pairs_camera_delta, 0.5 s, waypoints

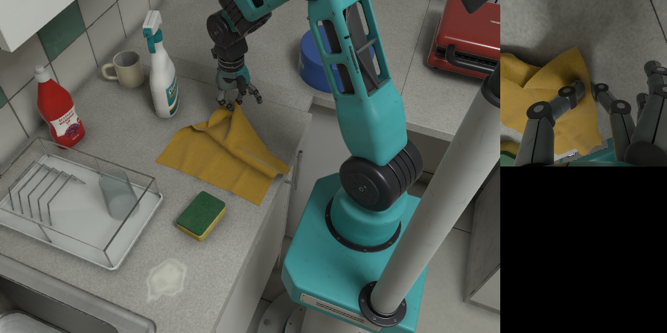R -42 -152 1115, 0 62 78, 85 -41 33, 0, tips 0 -6 121, 19 65 122, 0 4 125, -19 65 122. Camera 833, 0 -62 -78

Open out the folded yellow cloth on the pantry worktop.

position x=-6 y=-21 z=+31 rotation rx=+0.0 ry=-8.8 rz=-11.0 grip=+1 thumb thumb_x=+0 thumb_y=+25 thumb_z=-17 index index_x=+0 index_y=+0 index_z=+0 middle middle_x=+0 middle_y=-40 middle_z=-34 ring ring_x=+0 ring_y=+0 ring_z=+0
